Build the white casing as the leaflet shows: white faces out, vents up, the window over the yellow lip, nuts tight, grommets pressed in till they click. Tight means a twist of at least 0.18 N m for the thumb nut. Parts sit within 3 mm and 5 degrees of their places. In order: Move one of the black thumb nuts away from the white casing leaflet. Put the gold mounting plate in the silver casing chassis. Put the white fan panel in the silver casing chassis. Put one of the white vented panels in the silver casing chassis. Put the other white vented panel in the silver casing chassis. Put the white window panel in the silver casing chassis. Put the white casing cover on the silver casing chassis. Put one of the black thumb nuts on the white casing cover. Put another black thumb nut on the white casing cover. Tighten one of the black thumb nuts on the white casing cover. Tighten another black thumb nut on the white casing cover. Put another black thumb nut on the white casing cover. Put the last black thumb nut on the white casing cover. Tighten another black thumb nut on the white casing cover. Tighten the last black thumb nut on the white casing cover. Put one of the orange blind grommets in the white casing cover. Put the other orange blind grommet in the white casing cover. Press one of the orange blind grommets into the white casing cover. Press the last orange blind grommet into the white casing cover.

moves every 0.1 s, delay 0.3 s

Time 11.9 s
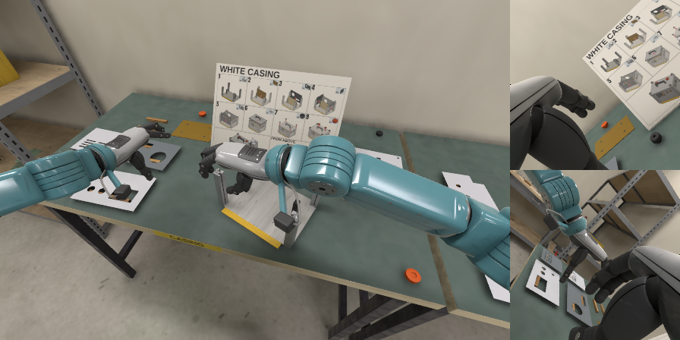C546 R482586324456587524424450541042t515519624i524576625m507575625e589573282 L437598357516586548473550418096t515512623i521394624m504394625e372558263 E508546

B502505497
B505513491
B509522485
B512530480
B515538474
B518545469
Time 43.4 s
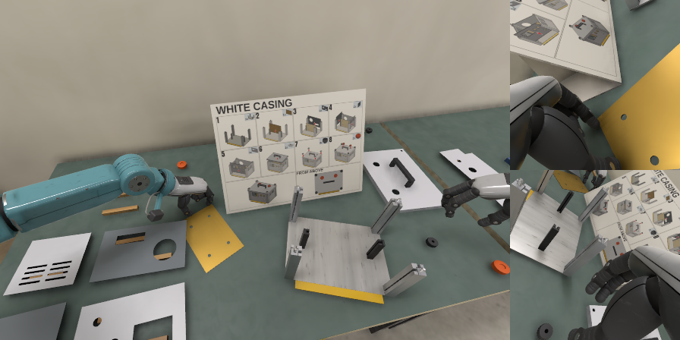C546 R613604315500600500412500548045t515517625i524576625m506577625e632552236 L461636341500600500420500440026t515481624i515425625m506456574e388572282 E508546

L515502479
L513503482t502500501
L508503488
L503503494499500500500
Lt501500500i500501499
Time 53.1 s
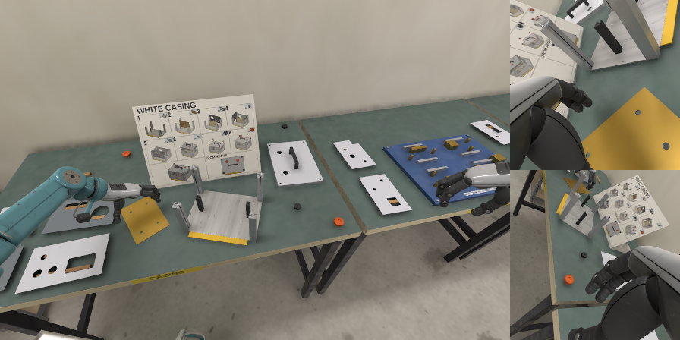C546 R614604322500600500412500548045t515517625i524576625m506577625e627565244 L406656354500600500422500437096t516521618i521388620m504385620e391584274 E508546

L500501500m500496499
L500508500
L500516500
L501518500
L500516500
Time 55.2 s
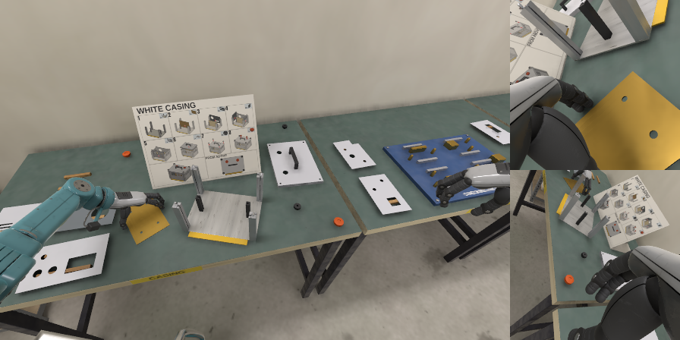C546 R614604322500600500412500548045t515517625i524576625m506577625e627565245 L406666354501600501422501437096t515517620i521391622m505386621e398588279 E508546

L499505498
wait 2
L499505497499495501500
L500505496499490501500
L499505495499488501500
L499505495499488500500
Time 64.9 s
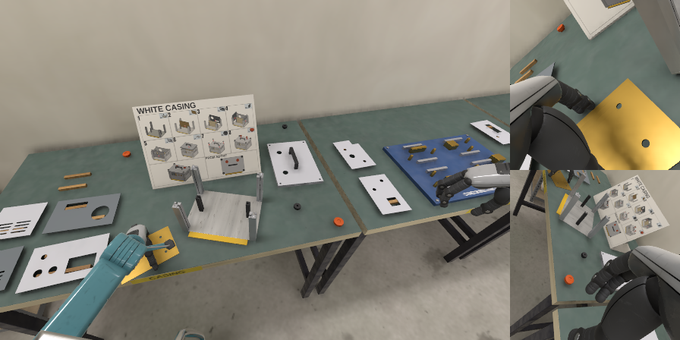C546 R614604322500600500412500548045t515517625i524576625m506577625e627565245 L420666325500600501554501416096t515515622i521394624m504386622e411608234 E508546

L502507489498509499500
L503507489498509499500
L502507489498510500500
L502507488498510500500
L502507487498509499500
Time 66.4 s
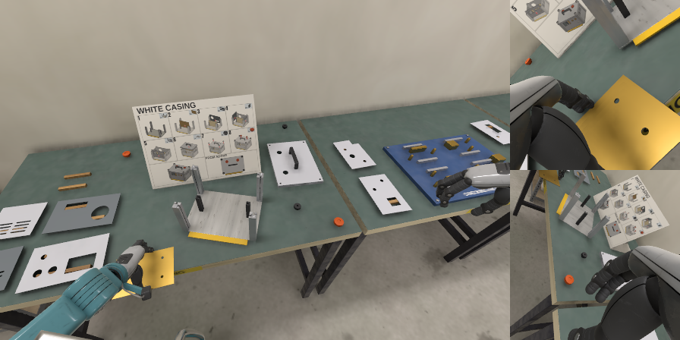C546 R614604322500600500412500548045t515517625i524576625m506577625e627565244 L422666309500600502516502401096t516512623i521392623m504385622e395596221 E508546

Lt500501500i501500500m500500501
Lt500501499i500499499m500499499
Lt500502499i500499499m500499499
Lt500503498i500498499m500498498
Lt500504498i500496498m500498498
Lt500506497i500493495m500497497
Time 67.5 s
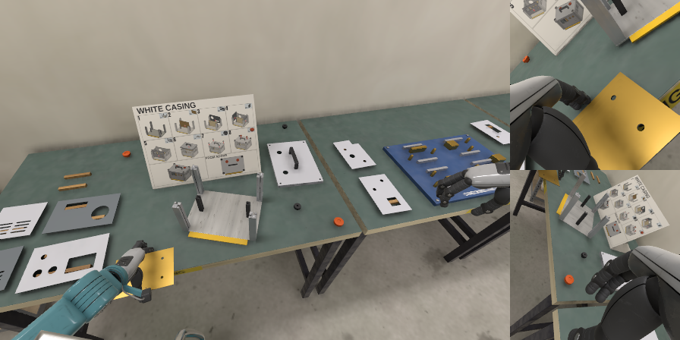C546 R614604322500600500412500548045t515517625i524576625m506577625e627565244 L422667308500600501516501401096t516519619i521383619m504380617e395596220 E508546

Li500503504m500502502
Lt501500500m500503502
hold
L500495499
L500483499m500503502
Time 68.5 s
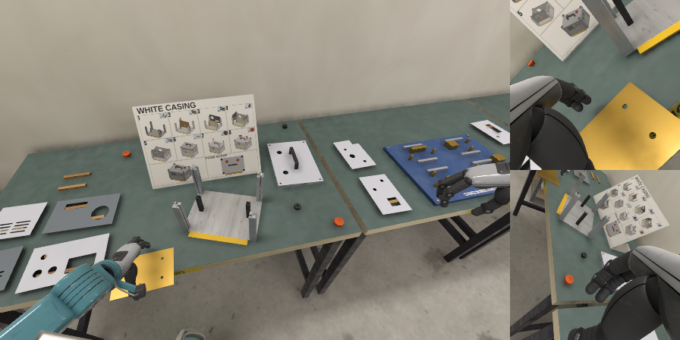C546 R614604322500600500412500548045t515517625i524576625m506577625e627565244 L422657307500600501515501401096t516521618i522385619m504384620e392593220 E508546

L483493492519503501500t499500500
L483497491519503501500t501500500
L483498491519503501500
L483498491518503501500t500501500
L483499491518503501500t499500500
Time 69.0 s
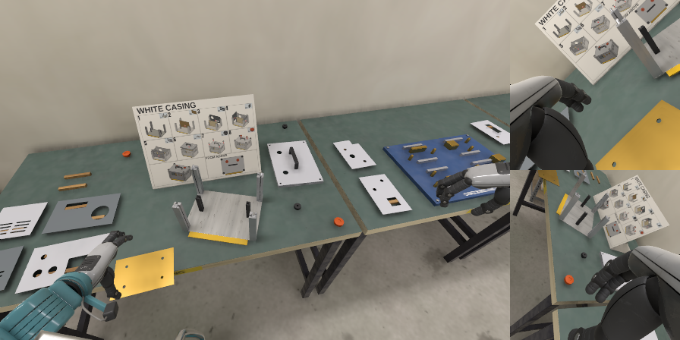C546 R614604322500600500412500548045t515517625i524576625m506577625e627565244 L415646305500597526511526404096t515521618i522385619m504385620e391585206 E508546

L483499491518503500500
L483499492519503500500
L483499492519504501500
L484499492518504501500
L484499493518503500500e523518510
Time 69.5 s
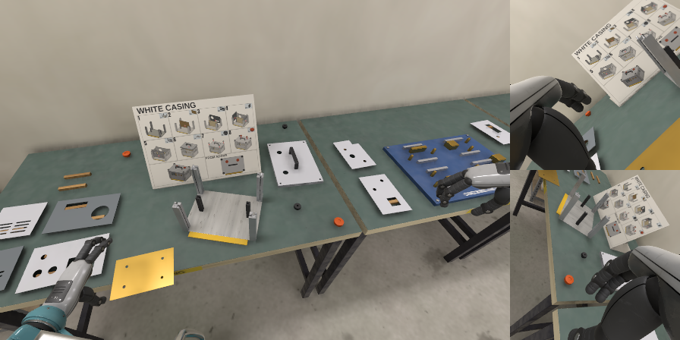C546 R614604322500600500412500548045t515517625i524576625m506577625e627565244 L406644301502583556505556417096t515521618i522385619m504385620e408587191 E508546

L483499493518503500500
L484499493518503500500
L483499493519503500500
L483499494518503500500
L484499494517503501500
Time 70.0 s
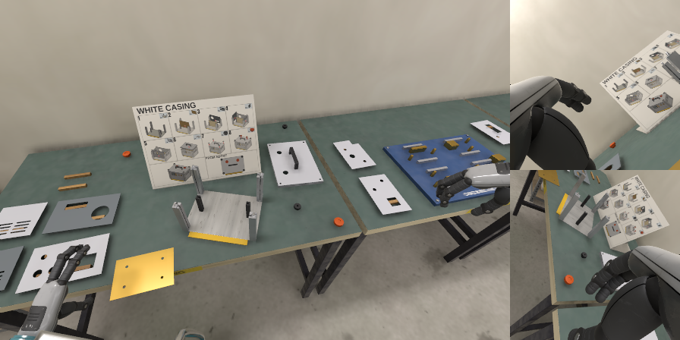C546 R614604322500600500412500548045t515517625i524576625m506577625e627565244 L397643298506560580500580440096t515521618i522385619m504385620e422596193 E508546

L487499495514503501500
L491499497510502500500
L494499499506501500500
hold
hold
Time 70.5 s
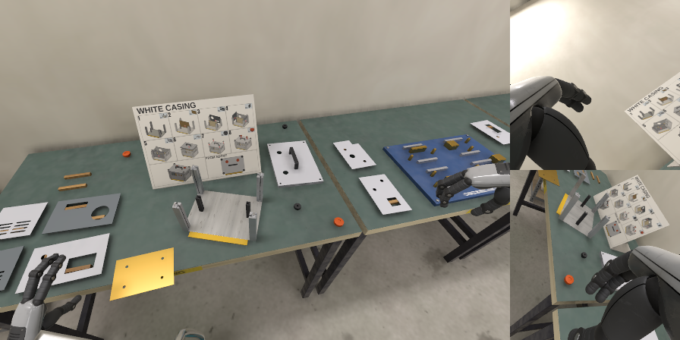C546 R614604322500600500412500548045t515517625i524576625m506577625e627565244 L390641295510534594497594467096t515521618i522385619m504385620e419603205 E508546

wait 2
Li500501500
Lt500498502i500503502m500501501
Lt500495503i500506503m500504502
Lt500491505i500507504m500507504
Li500506503m500508504
hold
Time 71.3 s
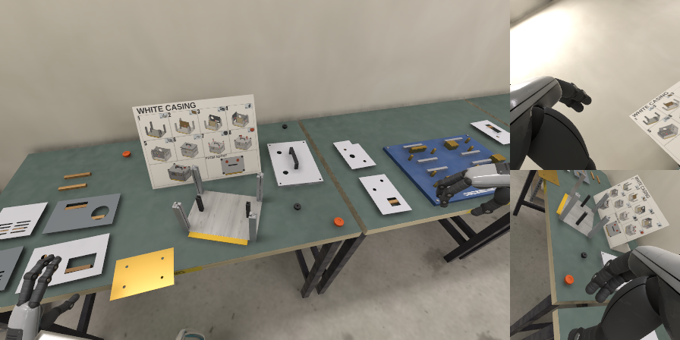C546 R614604322500600500412500548045t515517625i524576625m506577625e627565244 L389641295510530595497595470096t515521618i522386620m504385620e418604208 E508546

hold
hold
hold
B500499501
B502493506
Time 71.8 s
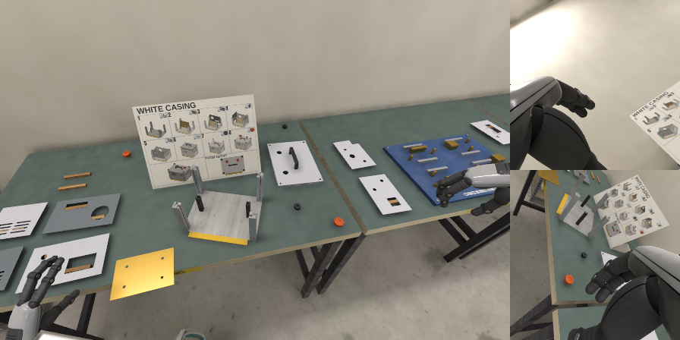C546 R614604322500600500412500548045t515517625i524576625m506577625e627565244 L389641295510530595497595470096t515512623i521394624m504394625e418604208 E508546

B505482515
B509470525
B512458535
B515449543
B518444548
B519441551
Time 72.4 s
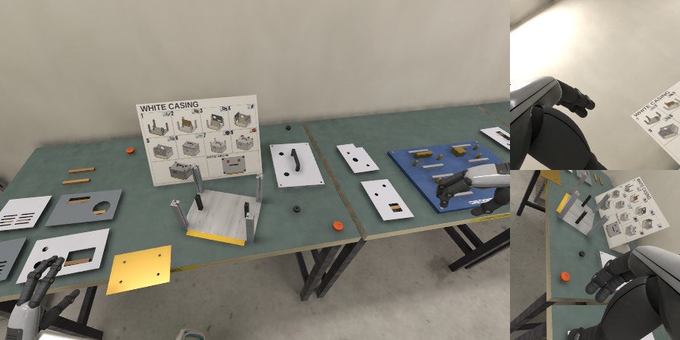C546 R615604322501600500412500548045t515517625i524576625m506577625e626565242 L389641295510530595497595470096t515512623i521394624m504394625e416604209 E508546

B519440551
B518443549
B516449544
B513457538
B510466529
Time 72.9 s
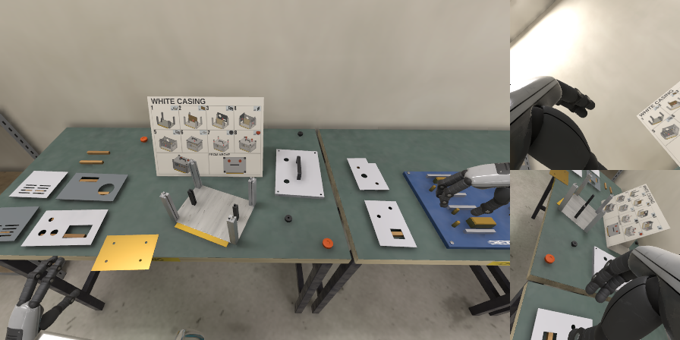C546 R614604322500600500412500548045t515517625i524576625m506577625e624565242 L389641295510530595497595470096t515512623i521394624m504394625e414604209 E508546

B507478519
B503491508
hold
hold
hold
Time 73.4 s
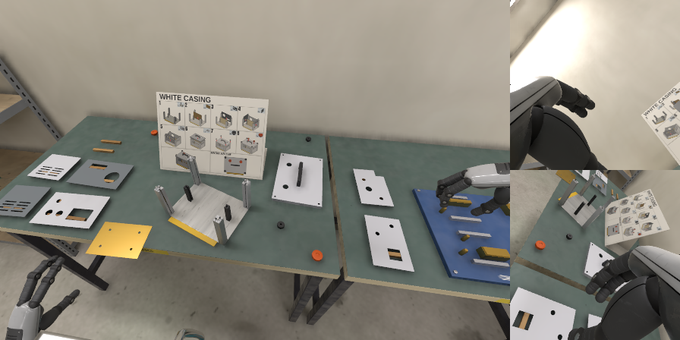C546 R614605322500600500412500548045t515517625i524576625m506577625e626565244 L388641295510530595497595470096t515512623i521394624m504394625e416604208 E508546

hold
hold
hold
hold
hold
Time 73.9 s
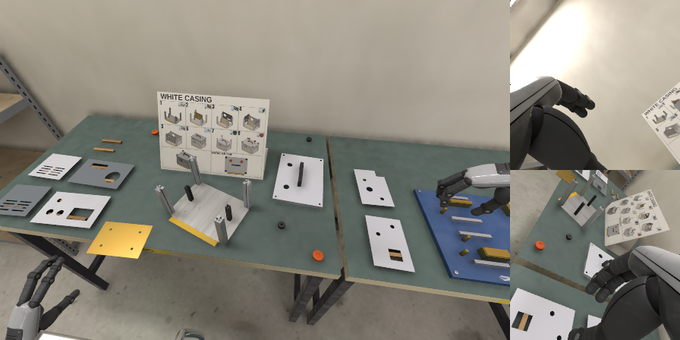C546 R614604322500600500412500548045t515517625i524576625m506577625e627565244 L388641295510530595497595470096t515512623i521394624m504394625e418604208 E508546

R501503500e499505501 L501503500
R500510500e498515502 L500509500e495506498
R499518500e497525502 L500517500e492512498
R499524501e497529502 L500524500e492516500
R500527501e498529502 L500527500e493519504
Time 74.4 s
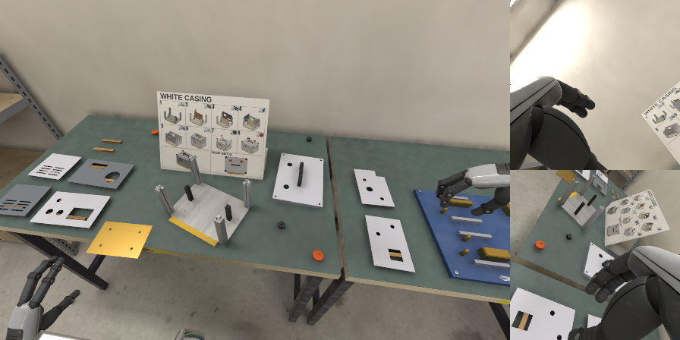C546 R614605322500600500412500548045t515517625i524576625m506577625e627565244 L389641295510530595497595470096t515512623i521394624m504394625e418603208 E508546

R500525500e499527501 L500526500e495519503
R500523500e499526501 L500523500e496519502
R500521500e499525502 L500521500e497518500
R500521500e500525502 L500520500e497518500
R500520500e500525501 L500520500e497518500
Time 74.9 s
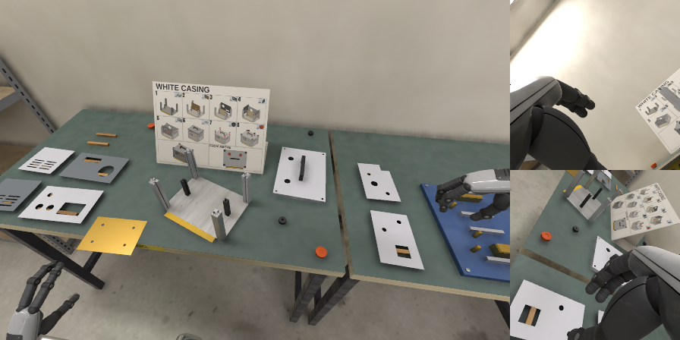C546 R614606320500600500412500548045t515517625i524576625m506577625e626568243 L388643293510530595497595470096t515512623i521394624m504394625e414601207 E508546

R500517500e501524501 L500518500e496516498
R500510500e501519502 L500511500e496512496
Re500510501 Le497504497
L500500500
hold
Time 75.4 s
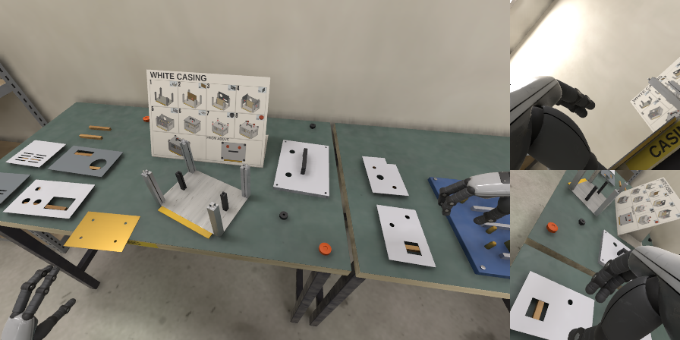C546 R614605317500600500412500548045t515517625i524576625m506577625e625570240 L388642290510531595497595470096t515512623i521394624m504394625e412599204 E508546

hold
R500501500
hold
hold
hold
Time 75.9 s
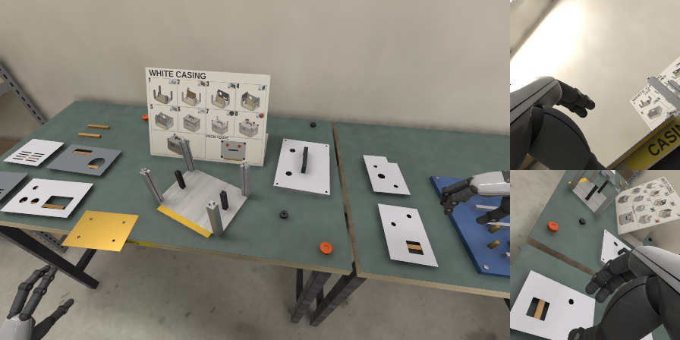C546 R614604317500600500412500548045t515517625i524576625m506577625e625571241 L388641290510530595497595470096t515512623i521394624m504394625e411599203 E508546

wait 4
L502502511499500500500t500492501i500509501m500504500
L503503523t500487501i500514501m500510500
L505504533498500500500t500485501i500515501m500512500
L505505534497500500500t500488500i500513500m500512500
L505503529t500488500i500513500m500512500
L503502520498500501500t500488500i500512500m500512500
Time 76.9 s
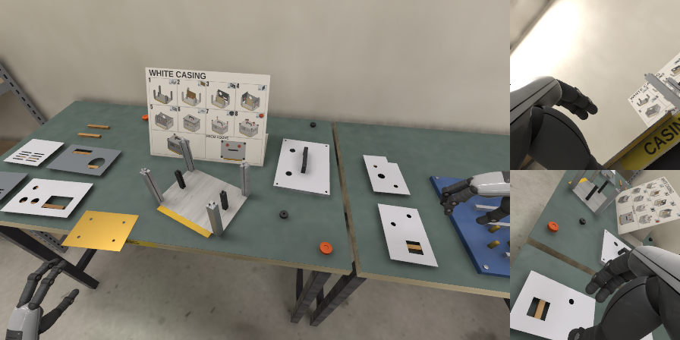C546 R614604317500600500412500548045t515517625i524576625m506577625e625571241 L389642296510531594497595469084t515502624i521405625m504401625e411600205 E508546

L502502510t500488500i500512500m500512500
Lt500490500i500511500m500512500
L500500500t500491500i500505500m500512500
Lt500498500i500504500m500505500
Lt500497500m500505500
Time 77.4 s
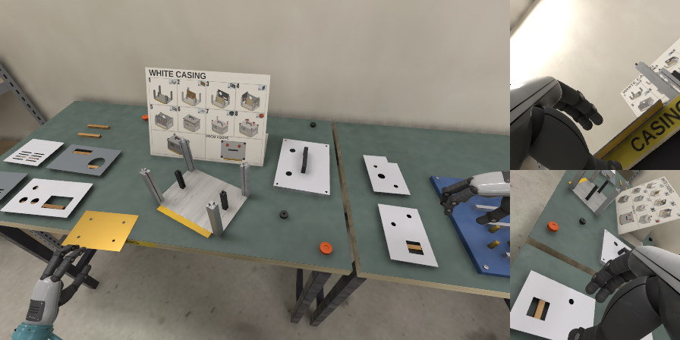C546 R614604317500600500412500548045t515517625i524576625m506577625e625571240 L391643307510535593496594466046t515484625i521425625m505420625e410603212 E508546

Li500502500m500501500
Lt501487497i499508498m500505499
L501500506t500498500i500501500m500502500
L501501515t501492498i500505499m500503499
L502501520t500504501i500497501m500499501
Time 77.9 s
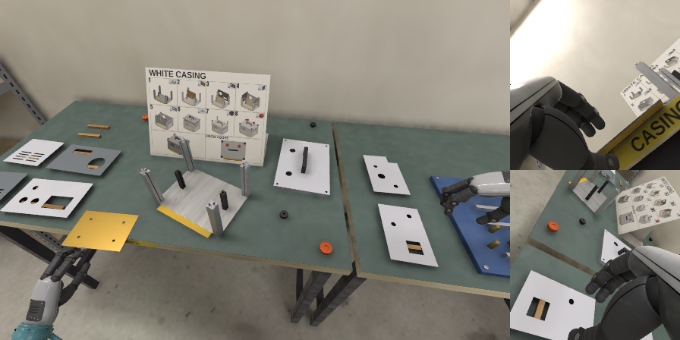C546 R614604317500600500412500548045t515517625i524576625m506577625e625571241 L391643307510535593496594466032t515477625i521431625m505429625e410603212 E508546

L502500520t500501500i500499500m499500500
L501500517t501487497i500509498m500505499
L501500514t500499500i500502500m500503500
L501500510t500493498i500504499m500503499
Lt499507502i500496502m500499501
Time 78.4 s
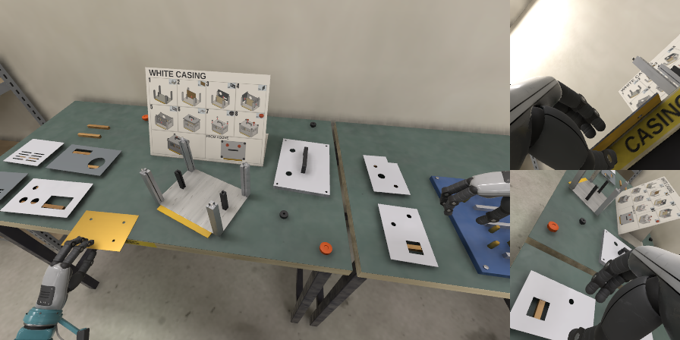C546 R614604317500600500412500548045t515517625i524576625m506577625e625571240 L391644315510535593496594466025t515472624i521433625m504431625e410605216 E508546

Lt500500501i500501500m500501500
Lt501491498i500506498m500503499
Lt500502501i500500501m500500501
Lt499499501i500501501m500503501
Li500500502m500503501
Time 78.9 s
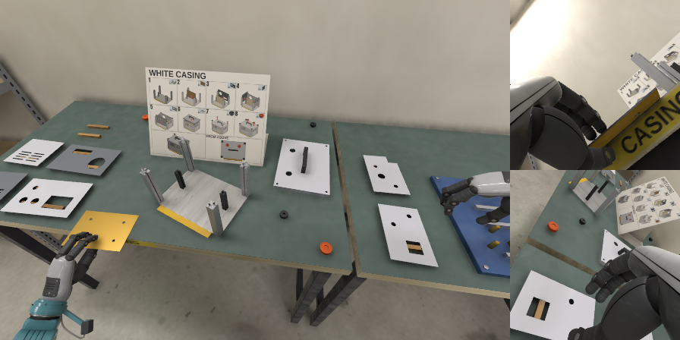C546 R614604317500600500412500548045t515517625i524576625m506577625e625571241 L392644319510535593496594466017t515468624i521437625m504435625e409605219 E508546

Lt500497501i500505500m500505500
Lt500496500i500505500m500505500
Lt500495500i500506500m500505500
Lt500495500i500506500m500505500
Lt500496500i500501500m500506500
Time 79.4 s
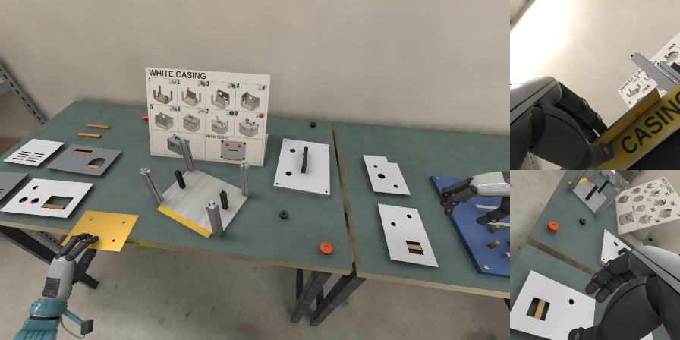C546 R614604317500600500412500548045t515517625i524576625m506577625e625571241 L392644318510535593496594466009t515465625i521441626m504440625e409605219 E508546

Lt500496500i500500499m500506500
Lt500496499i500506498m500501499
Lt501491496i499510497m500502497
Lt501485494i499512496m500504496
Li499512495m500505497
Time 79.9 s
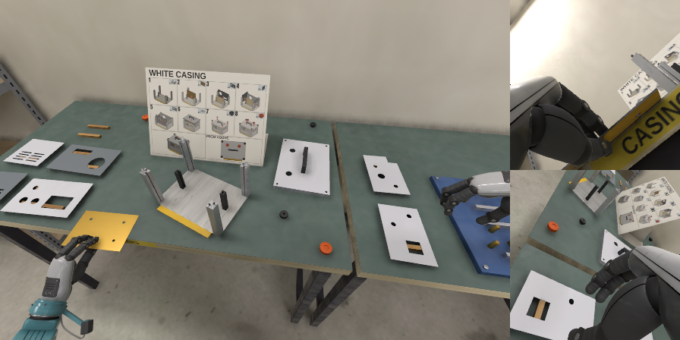C546 R614604317500600500412500548045t515517625i524576625m506577625e625571241 L392643318510534593496594466001t515461625i521444626m504445627e409605219 E508546

L500500500i499512496
L500493503498500500500
L500483506496500500500
L501472510494500501500m500503499
L502466512492500501500
L501460512490500501500
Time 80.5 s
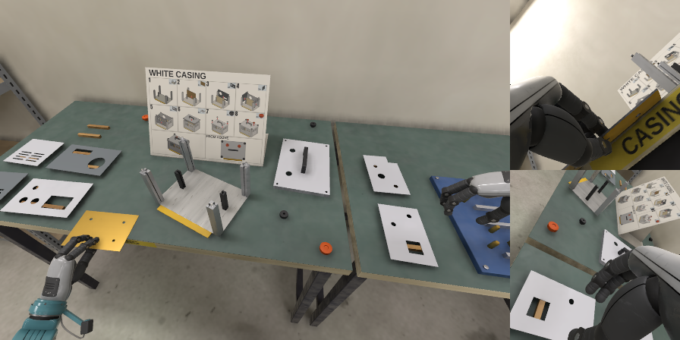C546 R614604317500600500412500548045t515517625i524576625m506577625e625571240 L392643319510535593496594465000t515460624i521447626m504446624e409605218 E508546

L501456511489500502500
L501455509489500502500
L501456508490500501500
L502464507492500501500
L502474505494500501500
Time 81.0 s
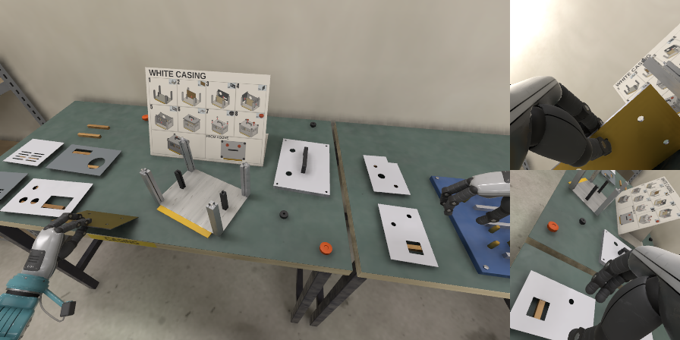C546 R614604317500600500412500548045t515517625i524576625m506577625e625571240 L392625324509550586495586450000t515460624i521448626m504446625e401596208 E508546

L501486502
hold
L500498500
Lt503485495i499509496m501504498
hold
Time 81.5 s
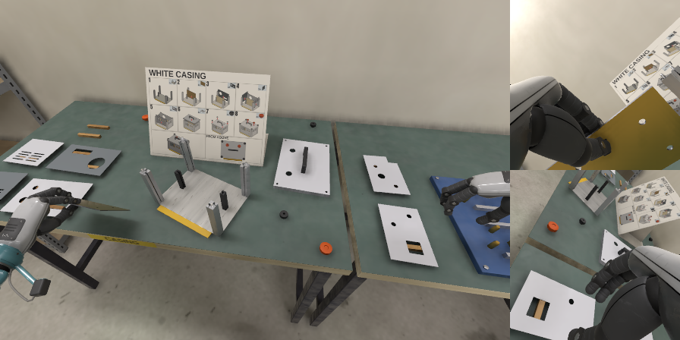C546 R614604317500600500412500548045t515517625i524576625m506577625e625571240 L393610327508562578493578438000t514460624i521448626m504445625e390585206 E508546

hold
R500499500 L500499500
R500494500e499496500 L500493500e499494500
R500485500e497489501 L500485500e497486499
R500477499e497483501 L500477499e496479499
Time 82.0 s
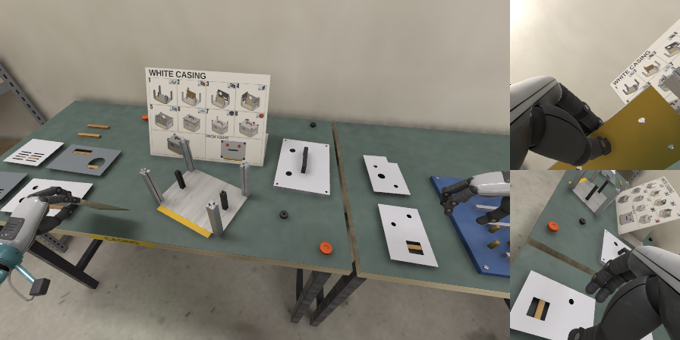C546 R614604317500600500412500548045t515517625i524576625m506577625e625571240 L393610327508562578493579439000t515459624i521448626m504445625e390585206 E508546

R500473499e497480501 L500473499e496477498
R500476500e497480501 L500475499e497478499
R500479501e497481501 L500478500e498479499
R500481500500500500500e497481501 L500480500e498480500
R500481500e497481500 L500480500e499481500
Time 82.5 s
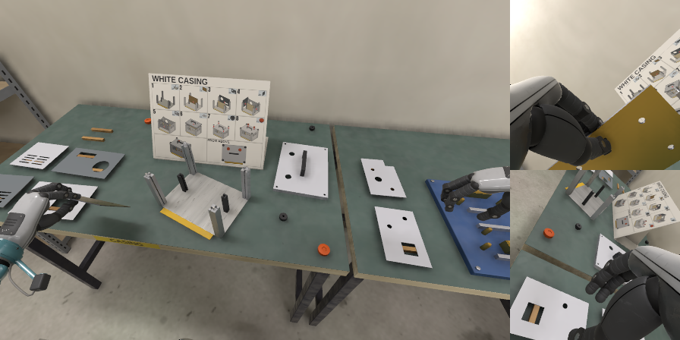C546 R614602318500600500412500548045t515517625i524576625m506577625e624572243 L393608329508562578493579439000t515459624i521448626m504445625e389584207 E508546

R500481499e497481501 L500480499e499480500
R500484500e496482501 L500483500e500481500
R501490500e496487501 L500489500e500486501
R500497500 L500496500
hold
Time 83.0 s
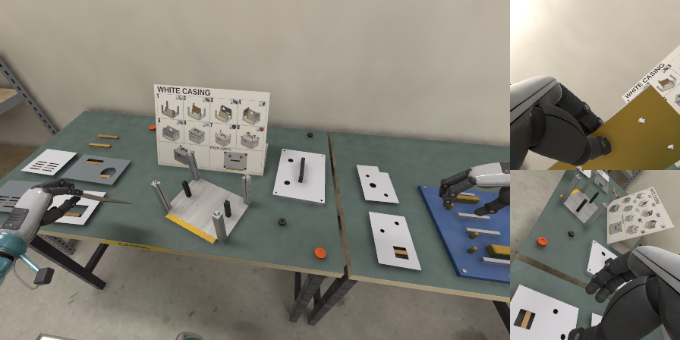C546 R614602321500600500412500548045t515517625i524576625m506577625e623573246 L393608331508562578493579439000t515459624i521448626m504445625e388584209 E508546

hold
hold
hold
B496503500
B486509500
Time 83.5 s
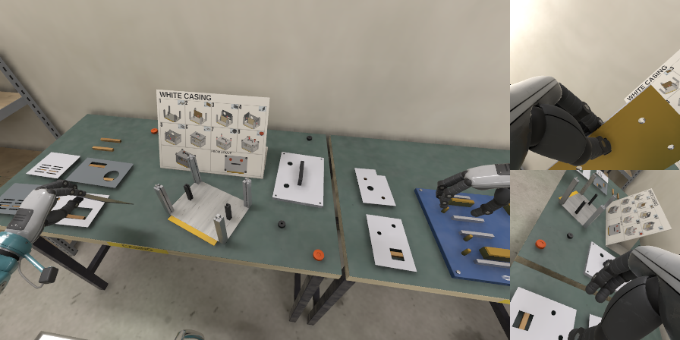C546 R614604321500600500412500548045t515517625i524576625m506577625e622574247 L393610332508562578493579439000t515459624i521448626m504445625e388585210 E508546

B475516500
B470519500
B475515500
R501501501 B487507500
hold
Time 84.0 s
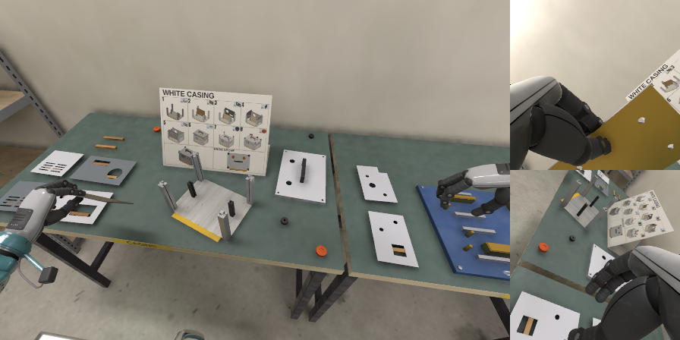C547 R614605321500600500412500548045t515517625i524576625m506577625e622574246 L393610332508562578493579438000t515459624i521448626m504445625e387585209 E508546

Lt504486494
hold
hold
hold
hold
